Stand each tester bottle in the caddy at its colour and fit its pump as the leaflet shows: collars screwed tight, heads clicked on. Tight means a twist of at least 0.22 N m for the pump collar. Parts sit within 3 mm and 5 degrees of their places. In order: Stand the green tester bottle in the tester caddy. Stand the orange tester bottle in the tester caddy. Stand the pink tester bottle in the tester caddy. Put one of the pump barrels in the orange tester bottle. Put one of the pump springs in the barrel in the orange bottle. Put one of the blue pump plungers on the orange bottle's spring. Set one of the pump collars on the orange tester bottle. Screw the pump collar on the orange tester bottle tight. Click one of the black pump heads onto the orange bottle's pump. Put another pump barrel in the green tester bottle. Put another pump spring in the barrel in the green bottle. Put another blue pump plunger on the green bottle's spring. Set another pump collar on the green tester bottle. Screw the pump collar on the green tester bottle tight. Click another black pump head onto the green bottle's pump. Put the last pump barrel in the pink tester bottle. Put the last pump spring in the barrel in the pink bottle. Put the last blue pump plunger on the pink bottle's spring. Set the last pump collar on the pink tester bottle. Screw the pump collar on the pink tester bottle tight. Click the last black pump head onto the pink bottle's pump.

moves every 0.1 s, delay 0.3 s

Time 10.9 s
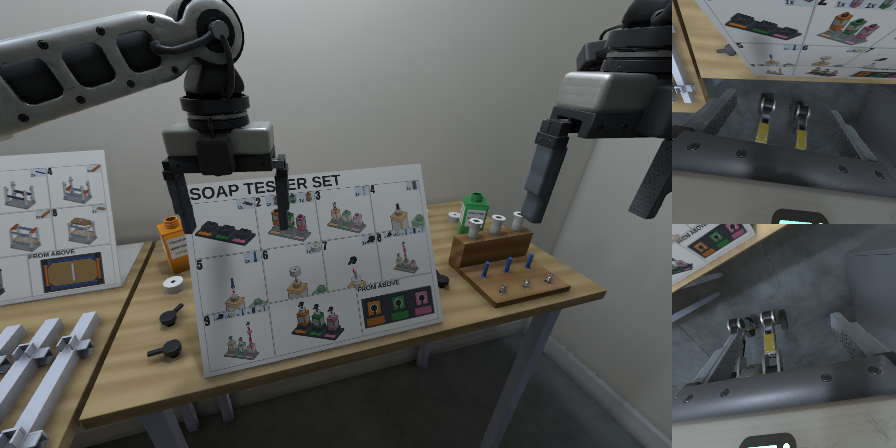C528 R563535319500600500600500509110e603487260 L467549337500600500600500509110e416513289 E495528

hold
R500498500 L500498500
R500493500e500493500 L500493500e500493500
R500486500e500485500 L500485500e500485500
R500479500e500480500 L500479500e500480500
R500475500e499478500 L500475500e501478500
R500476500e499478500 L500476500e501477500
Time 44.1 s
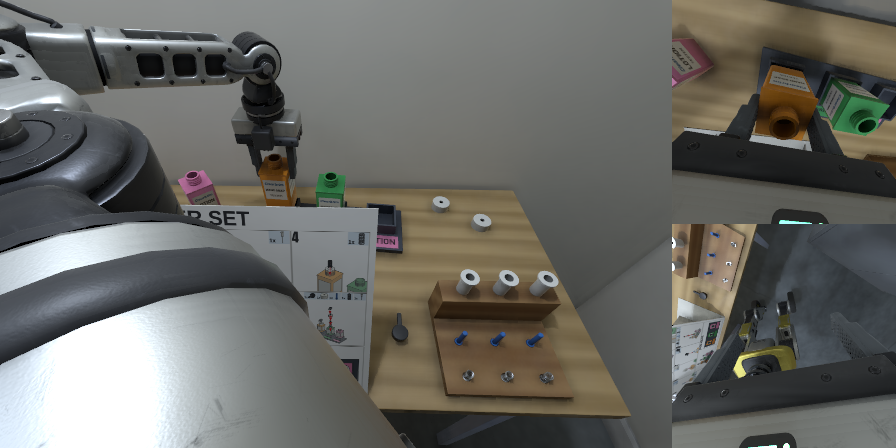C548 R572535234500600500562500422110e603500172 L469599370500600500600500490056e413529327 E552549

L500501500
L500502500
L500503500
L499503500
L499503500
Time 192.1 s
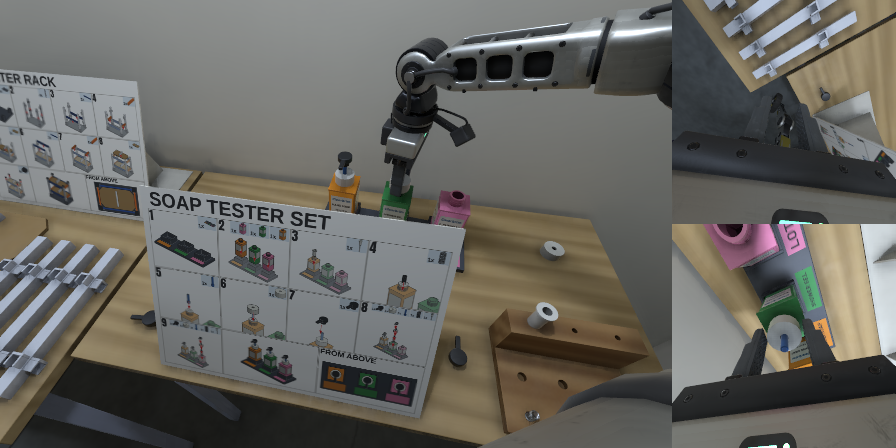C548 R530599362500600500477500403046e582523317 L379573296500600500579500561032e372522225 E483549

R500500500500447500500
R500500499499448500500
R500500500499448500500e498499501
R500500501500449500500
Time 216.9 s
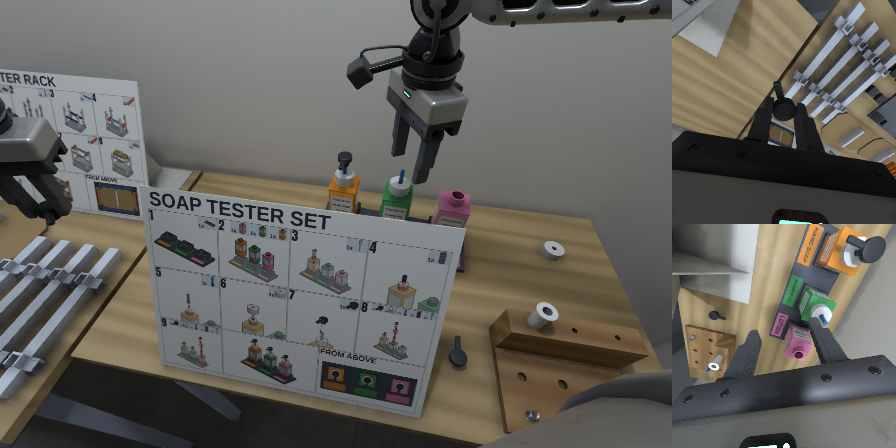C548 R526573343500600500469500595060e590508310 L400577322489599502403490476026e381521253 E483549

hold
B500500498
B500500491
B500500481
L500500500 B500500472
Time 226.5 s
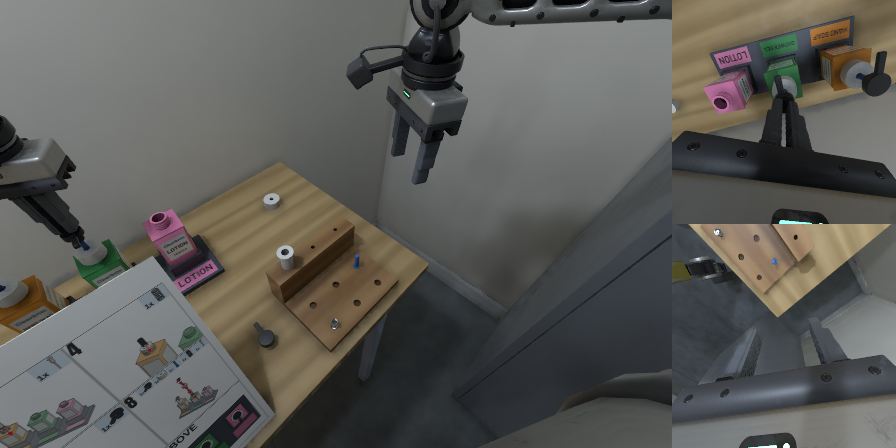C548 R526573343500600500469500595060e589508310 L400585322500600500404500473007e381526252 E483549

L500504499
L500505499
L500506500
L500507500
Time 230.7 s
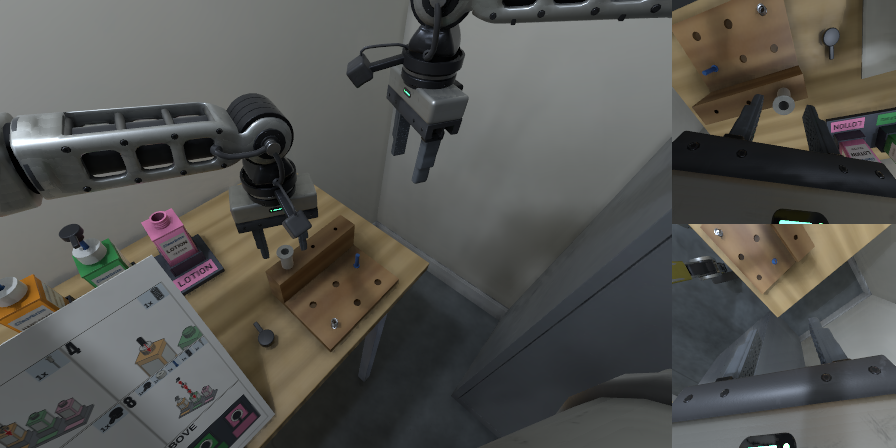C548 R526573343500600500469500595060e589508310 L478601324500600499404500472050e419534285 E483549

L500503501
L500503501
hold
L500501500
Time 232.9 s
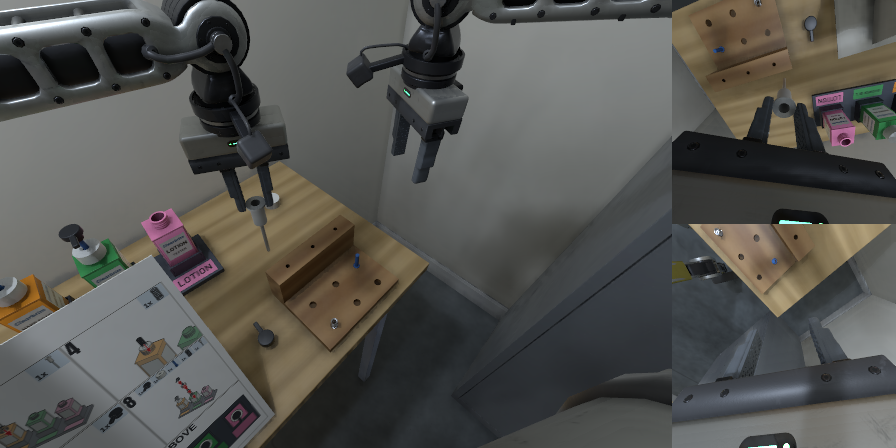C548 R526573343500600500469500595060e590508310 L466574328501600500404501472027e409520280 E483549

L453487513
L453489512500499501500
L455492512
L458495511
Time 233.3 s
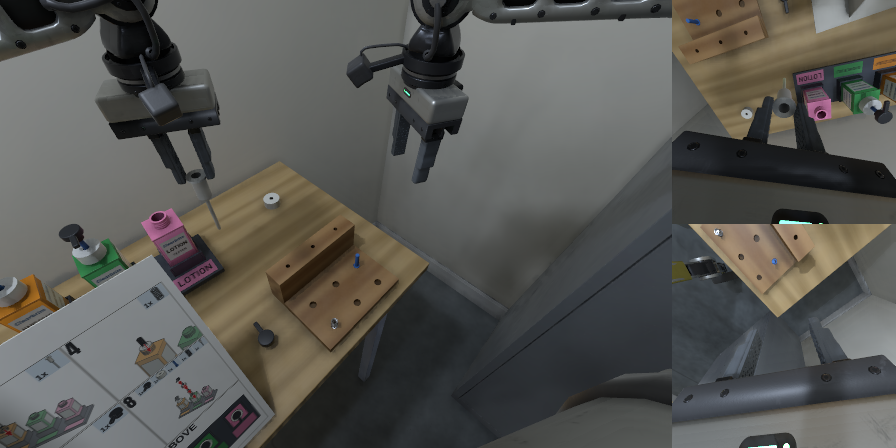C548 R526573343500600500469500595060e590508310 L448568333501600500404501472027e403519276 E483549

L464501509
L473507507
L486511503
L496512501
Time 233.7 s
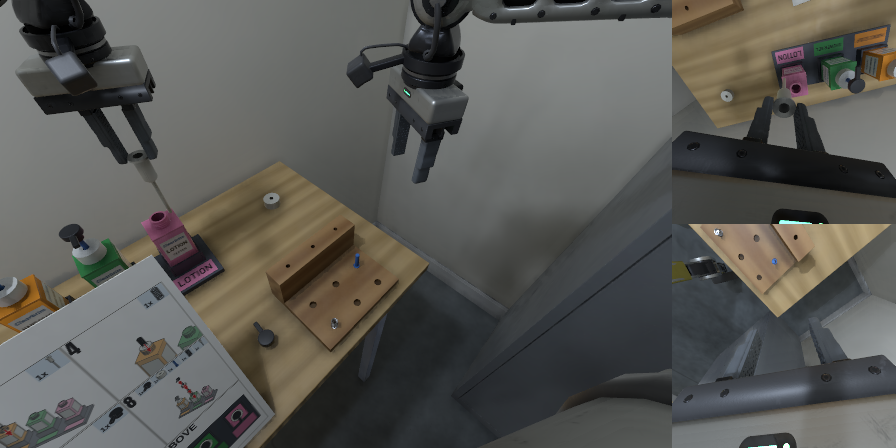C548 R526573343500600500469500595060e590508310 L426564338500600500404500471027e398518272 E483549

hold
L501502500
L501500500
hold
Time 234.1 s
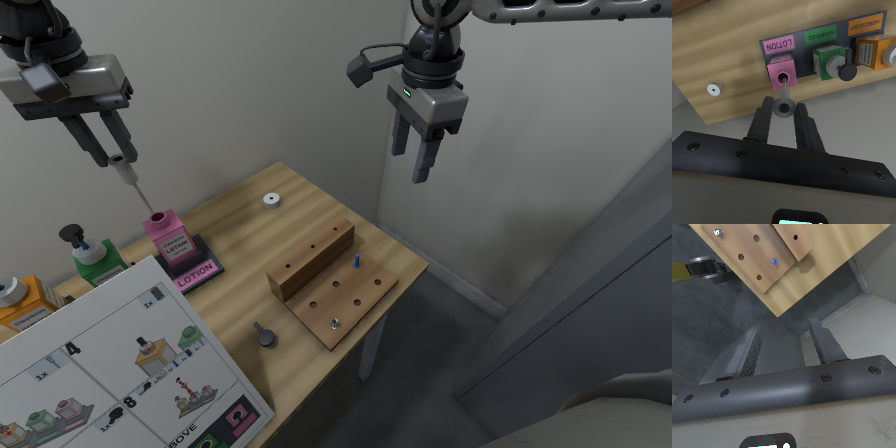C548 R526573343500600500469500595060e590508310 L420569339500600500404500471027e397520271 E483549

L500501500
L500505501
L501512502
L501520502
L501526501
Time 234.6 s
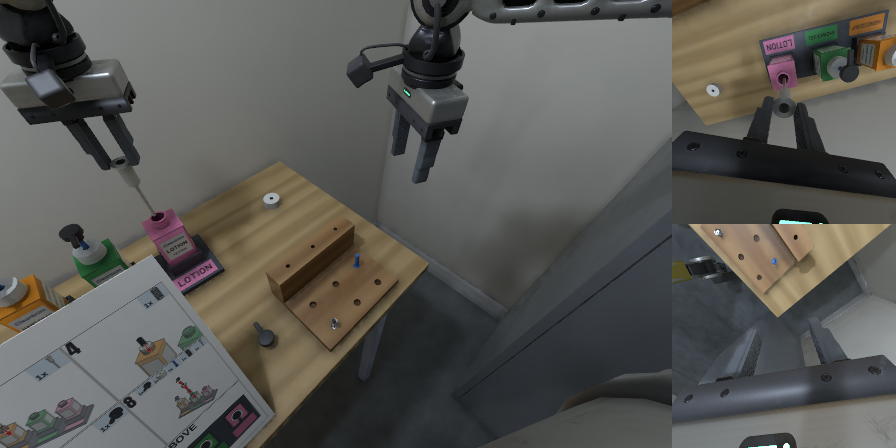C548 R526573343500600500469500595060e589508310 L420569339500600500404500471027e397521272 E483549

L500529500
L500527500
L500520500
L500513500
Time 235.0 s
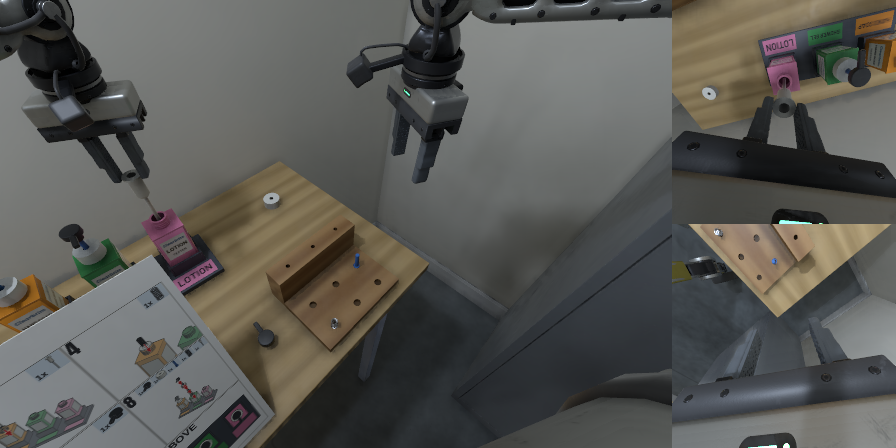C548 R526573343500600500469500595060e589508310 L421579340500600500404500471027e397526272 E483549

L500510500
L500509500
L500508500
L499509500
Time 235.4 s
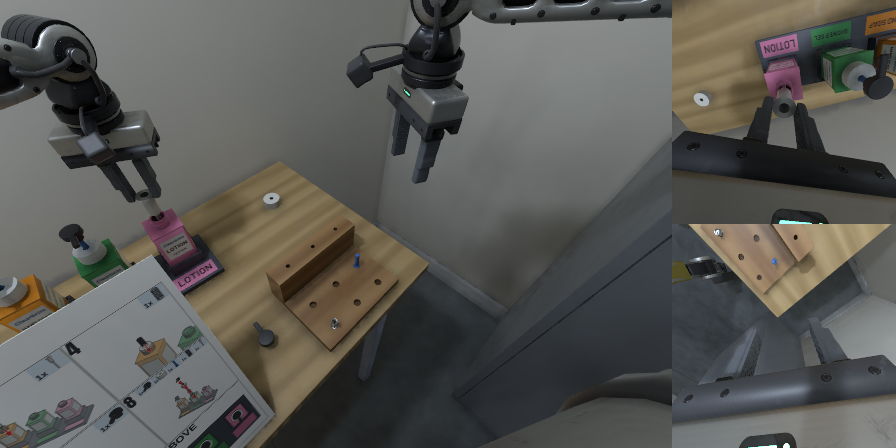C548 R526573343500600500469500595060e589508310 L421587340500600500404500471027e397529272 E483549

L499512500
L500514500
L500513500
L500511500
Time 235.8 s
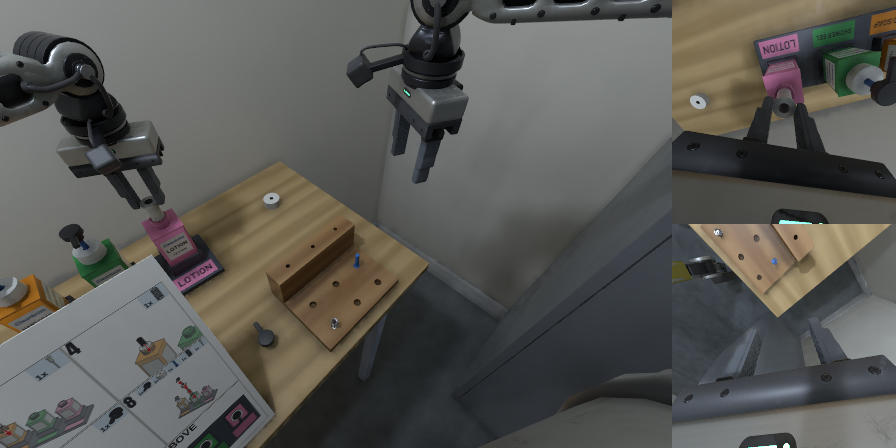C548 R526573343500600500469500595060e589508310 L420591340500600500404500471027e397531272 E483549

L500508500
L500506500
L500503501
hold
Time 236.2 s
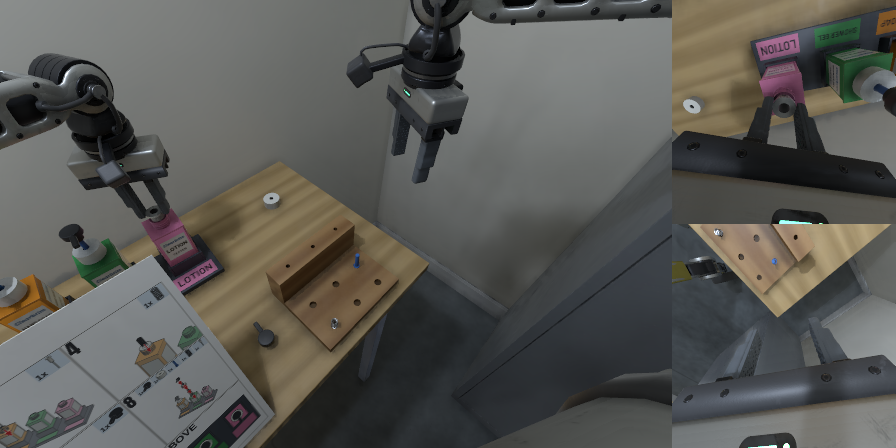C548 R526573343500600500469500595060e590508310 L420597340500600500404500471027e397533272 E483549

L500500500
hold
L500500500500500500523
hold
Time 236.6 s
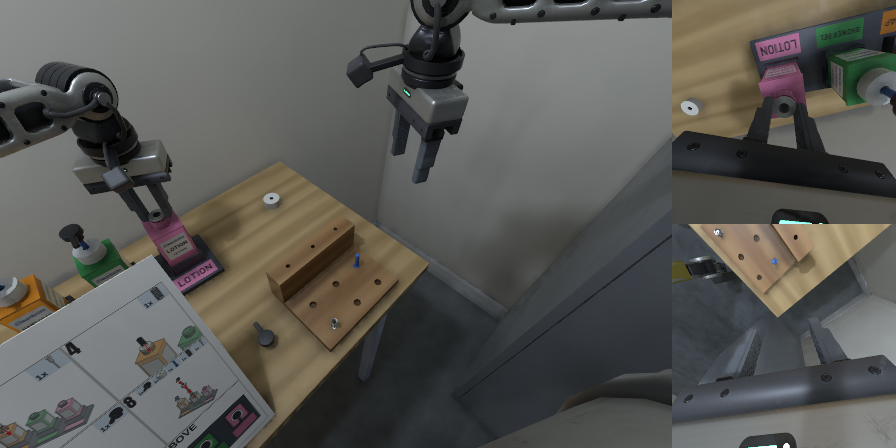C548 R526573343500600500469500595060e589508310 L421598340500600500404500471027e398534272 E483549

hold
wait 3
R495507494500496500472 L500489500e499492499
R490515486500492500500 L500477500e498485499
R485523478500488500500 L499466500
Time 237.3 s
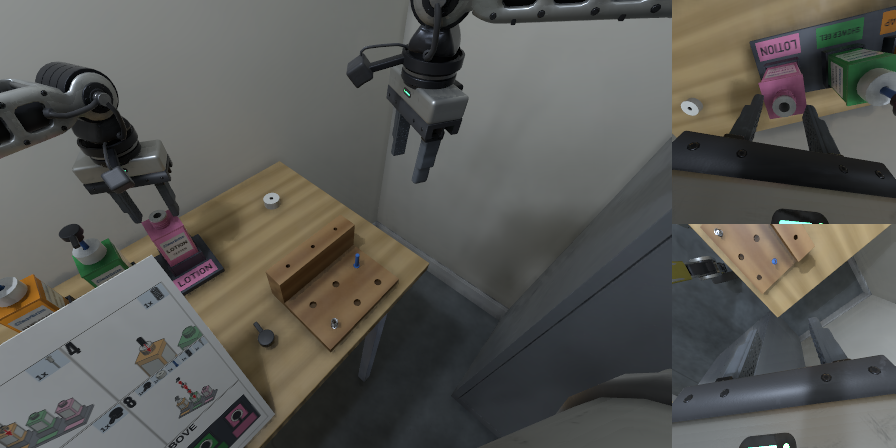C548 R526573343500600500469500595060e590508310 L421598340500600500404500472050e398534272 E483549

R481529473500484500500 L500461500
R478531470500482500500 L500461501
R478532469500482500500 L500468500
R478533469500482500500e478508513 L500478499
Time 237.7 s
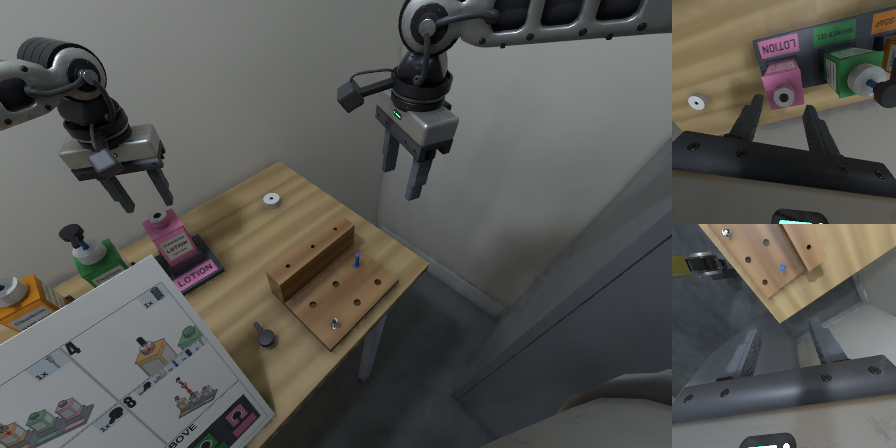C548 R521580336500600500455500590049e586510312 L420586340500600500404500471050e397526272 E483549

R478534469500482500500e476508513 L501486500
R478535469500482501500 L500493500
R479536469500482501500
R479535471500483500500
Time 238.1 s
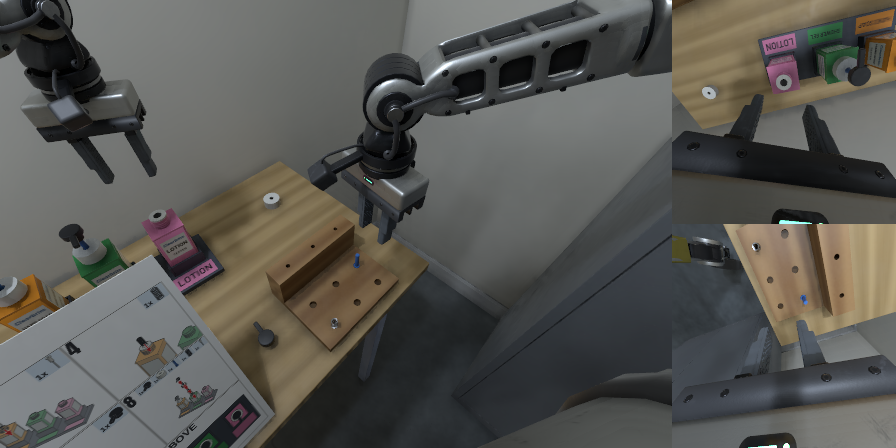C548 R511596322501600500432500574032e576515318 L420575340500600500404500472050e397522272 E483549

R481535474500484500500
R485531481500486501500
R490526487500489501500
R495520493500494500500e488511501
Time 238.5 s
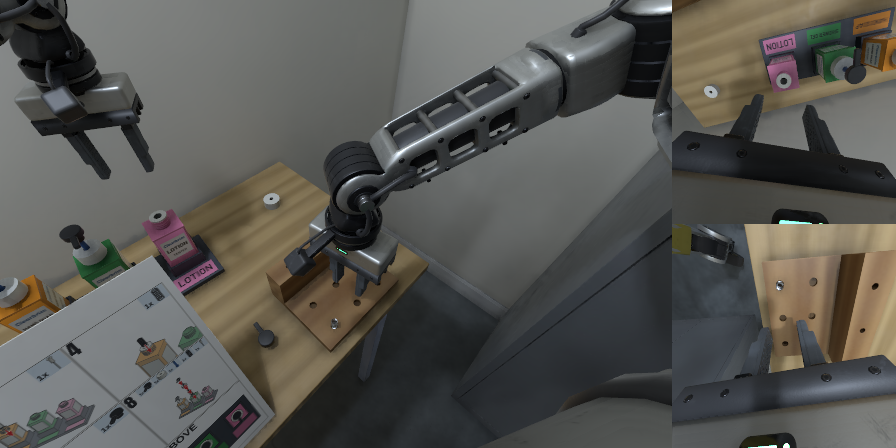C548 R502611309501600500415500553032e563524323 L420573340500600500404500472050e397521272 E483549

R499514497e493505501
hold
R500501501
R500500501
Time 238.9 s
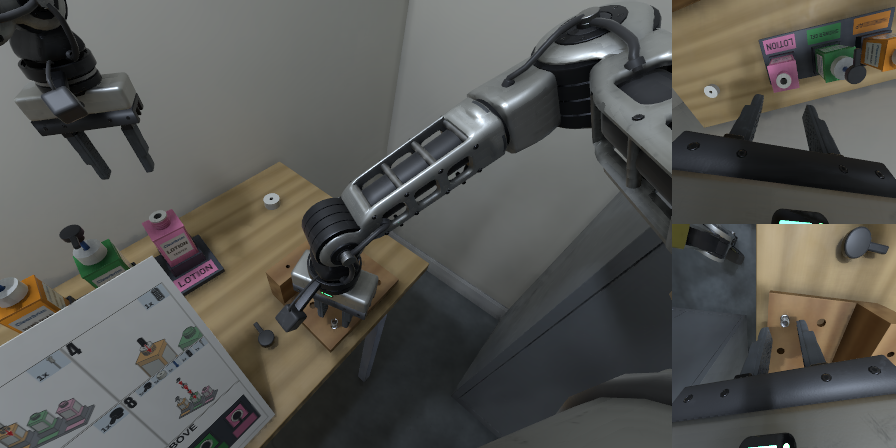C548 R498622304500600500409500541032e556530323 L420573340500600500404500471050e397522272 E483549

hold
R501499501
R506496507
R512492514
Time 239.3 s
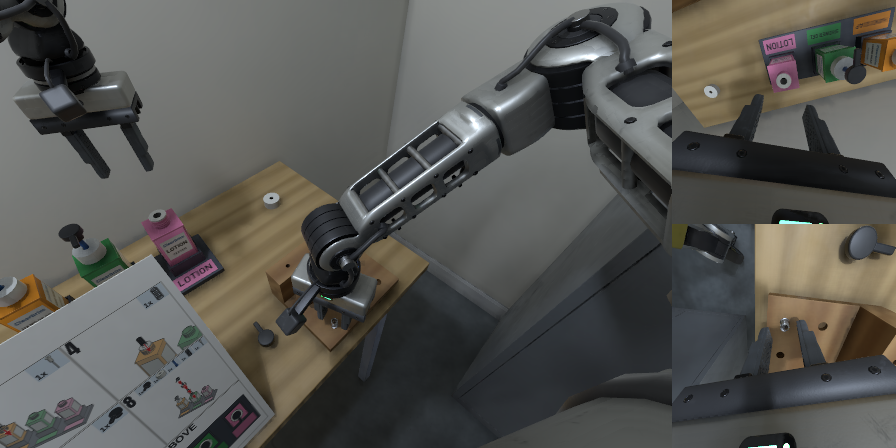C548 R498622304500600500409500541032e556529323 L420573340500600500404500472050e397521272 E483549

R517490519
R520490522
R518498519
R513506515
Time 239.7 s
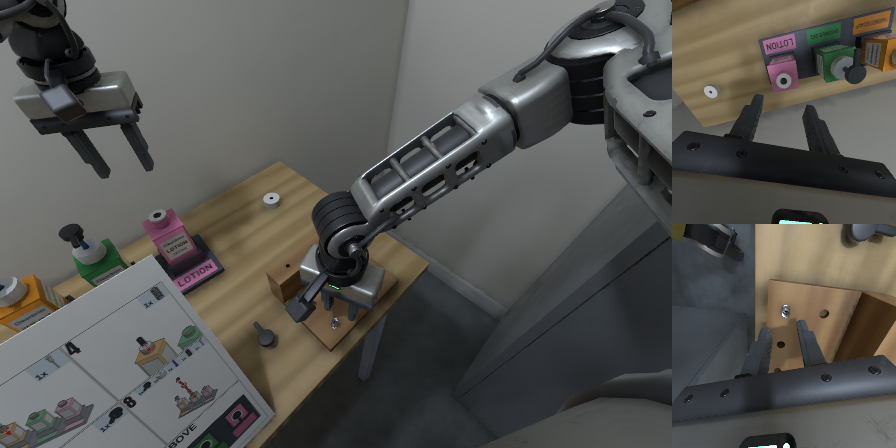C548 R503619310500600500409500541032e563526323 L420573340500600500404500472050e397521272 E483549

R506510508
R501510502
R500507500
hold
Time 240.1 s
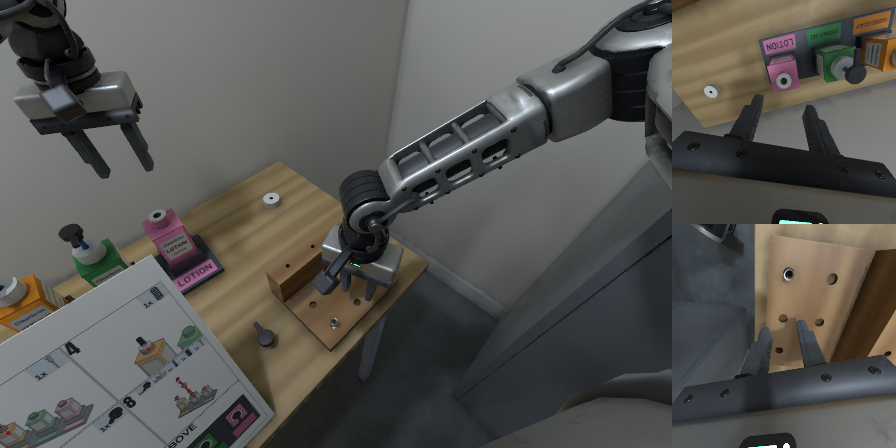C548 R509621316500600500409500541032e569527321 L420573340500600500404500472050e397521272 E483549

hold
hold
R494495493
R488491487e488494503
R483489482e482494503
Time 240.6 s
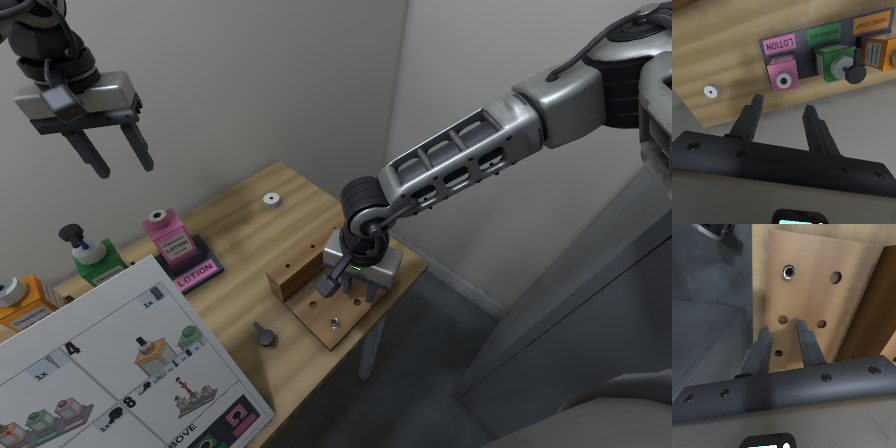C548 R509623316500600500409500541032e569528321 L420573340500600500404500471050e397521272 E483549

R481491479e481497504
R484498482e484502503
R488505488
R494511492
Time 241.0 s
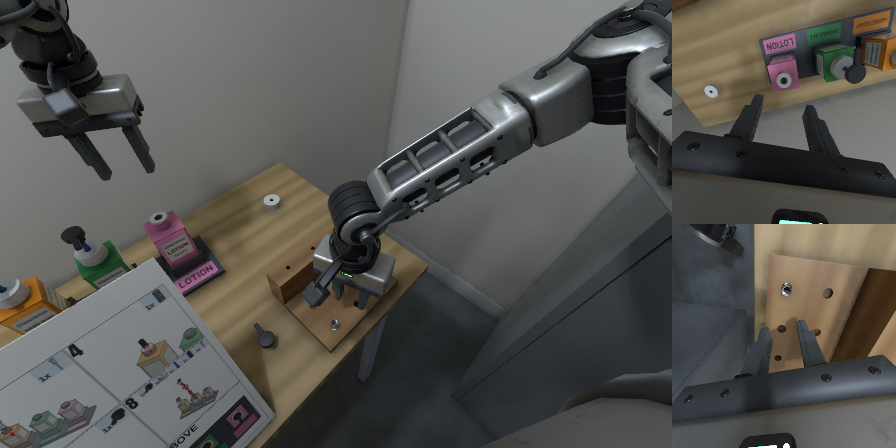C548 R503619310500600500409500541032e562526323 L420573340500600500404500471050e397521272 E483549

R497509498
R500506500
hold
hold
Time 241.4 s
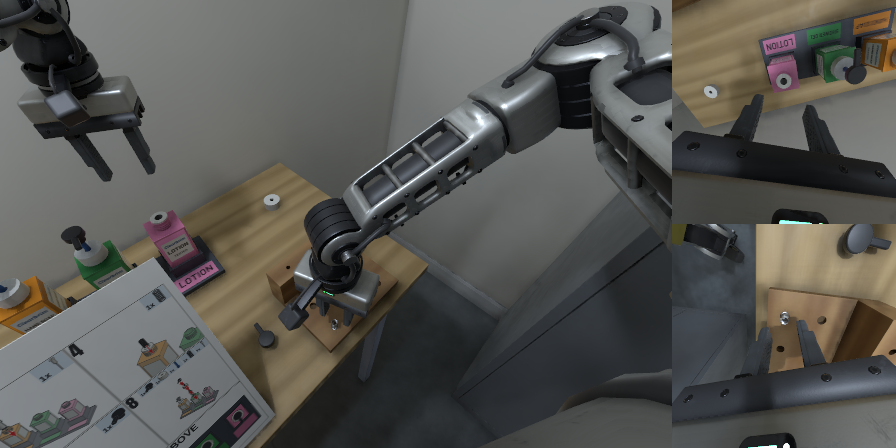C548 R499622305500600500409500541032e557530323 L420574340500600500404500472050e397522272 E483549

hold
R500501500
R500503500
R499504499
R499505499
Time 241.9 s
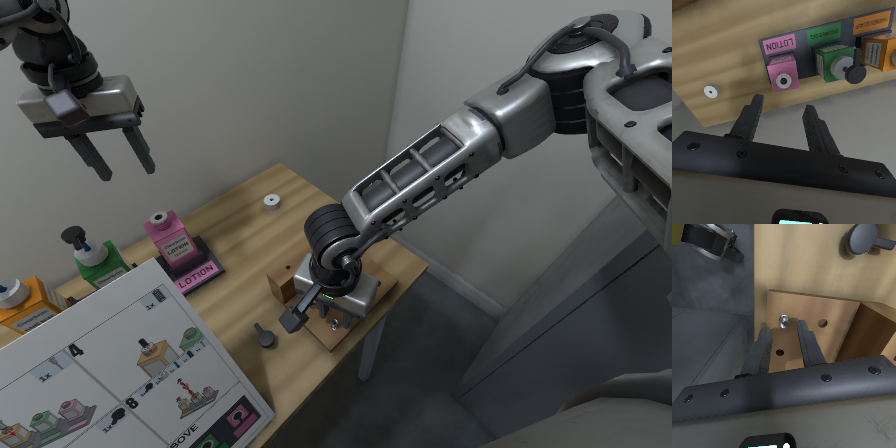C548 R499624305500600500409500541032e557531323 L420574340500600500404500471050e397522272 E483549

R499505499
R499505499
R500505500501500501500
R500505500
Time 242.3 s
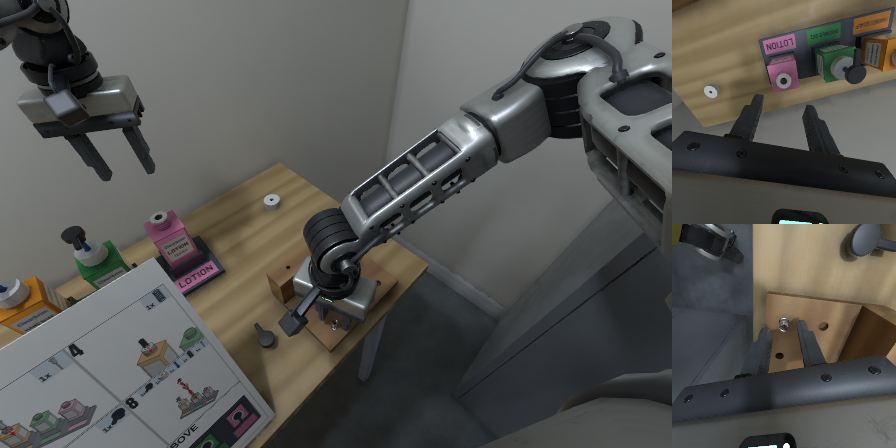C548 R498626305500600500409500541032e556532323 L420574340500600500404500471050e397522272 E483549

R500505500500500500500
hold
R500501500
R500500500500500500468
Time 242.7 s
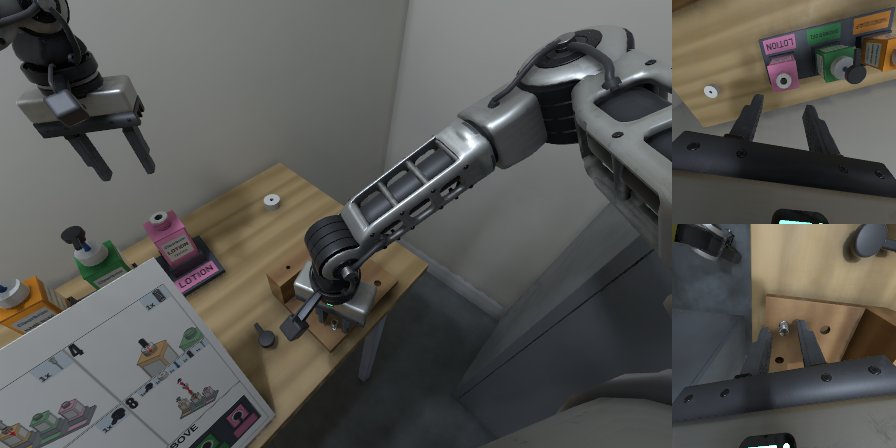C548 R498628305499600501409499541032e556533323 L420574340500600500404500471050e397522272 E483549

hold
hold
hold
hold
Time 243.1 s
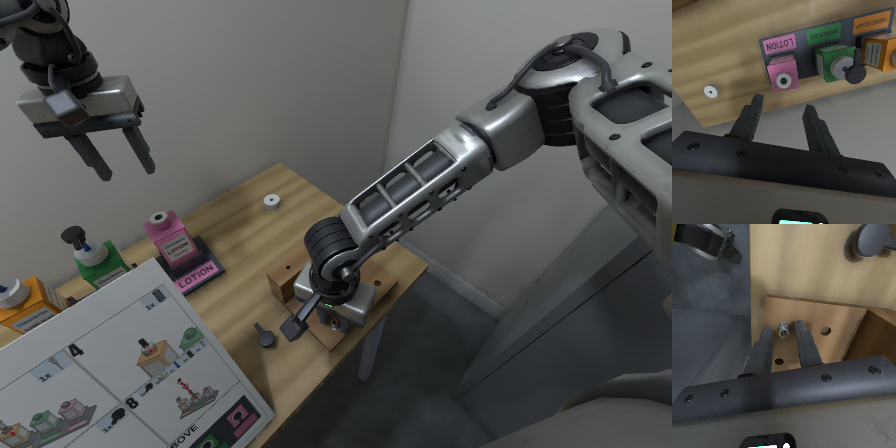C548 R498628305500600501409500541013e556534323 L420574340500600500404500471050e397522272 E483549

hold
R500490501
R501479504
R505471514e513478499
R509467526e519475497
R512467534e525477495
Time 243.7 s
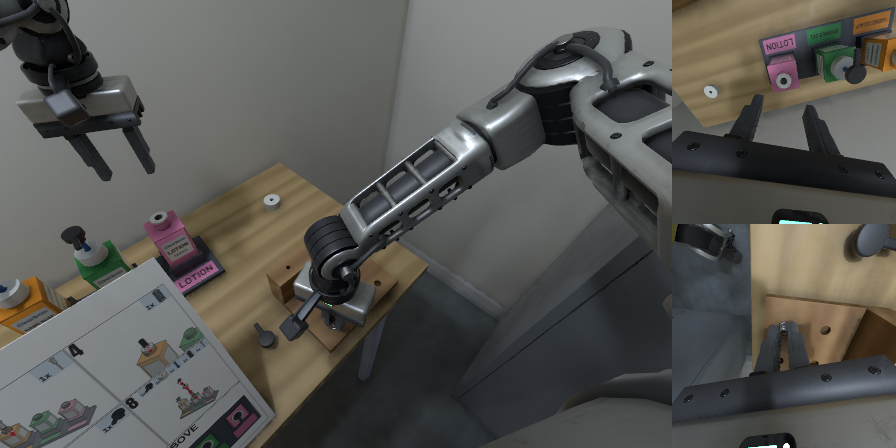C548 R498625305500600501409499541011e558531323 L420574340500600500404500472050e397522272 E483549

R514469537e523481494
R514471538
R513473540
R513473540500499500500
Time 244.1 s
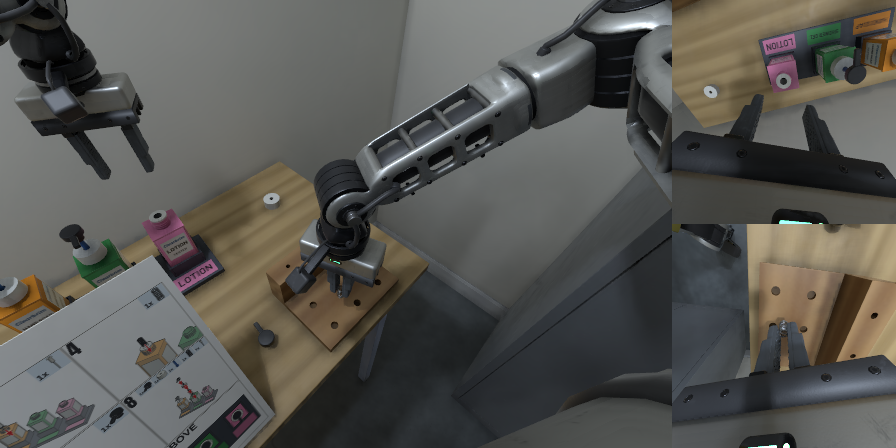C548 R503610317500600500409499541011e568520321 L420573340500600500404500472050e397521272 E483549

R513472540
R514474540
R513476539
R512480533
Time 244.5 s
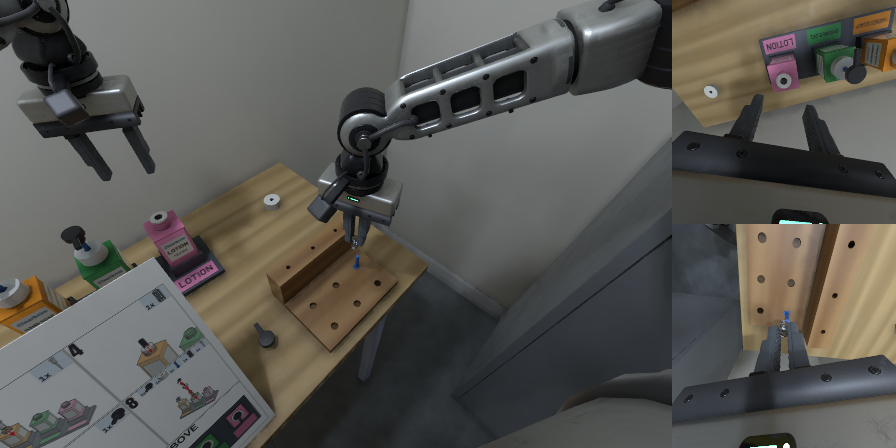C548 R509598335499600500408499540011e575516319 L420574340500600500404500472050e397522272 E483549

R510484526500500499500
R507489518
R504493511500500500500
R502496505
